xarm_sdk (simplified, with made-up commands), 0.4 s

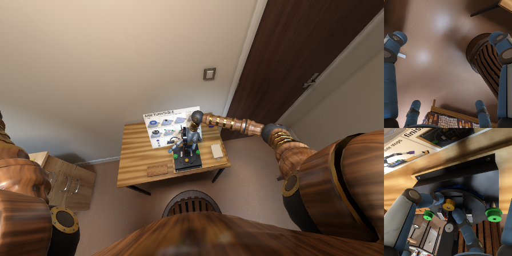R 520 -19 100, -25 32 -91, -88 -47 8, 31, tips 0 -25 178, 145 0 158, 0 26 179, -146 0 157. L 0 673 421, 0 -1 -100, 95 -32 1, 195, tips 0 110 179, 110 0 179, 0 -110 179, -110 0 179. Base. Camera 106 -7 987, 54 -7 -84, -13 -99 0
right.set_servo_cartesian([519.7, -19.4, 99.8, 174.9, 23.4, -64.0])
right.set_gripper_position(136)
right.move_thumb(0.0, -25.1, 178.4)
right.move_index(145.3, -0.1, 157.8)
right.move_middle(0.3, 25.7, 178.8)
right.move_ring(-145.9, 0.2, 157.4)
left.set_servo_cartesian([0.3, 673.4, 420.7, 179.7, 0.3, 71.3])
left.set_gripper_position(850)
left.move_thumb(0.0, 109.8, 178.8)
left.move_index(109.8, 0.0, 178.8)
left.move_middle(0.0, -109.8, 178.8)
left.move_ring(-109.8, 0.0, 178.8)
base.move(0.0, 0.0, 0.0)

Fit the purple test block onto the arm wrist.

right.set_servo_cartesian([530.7, -41.0, 130.7, 174.9, 23.4, -64.0])
right.set_gripper_position(138)
right.move_thumb(0.0, -24.8, 178.6)
right.move_index(145.2, -0.1, 158.0)
right.move_middle(0.3, 26.2, 179.0)
right.move_ring(-146.0, 0.2, 158.0)
left.set_servo_cartesian([0.2, 673.4, 420.6, 179.6, 0.3, 71.2])
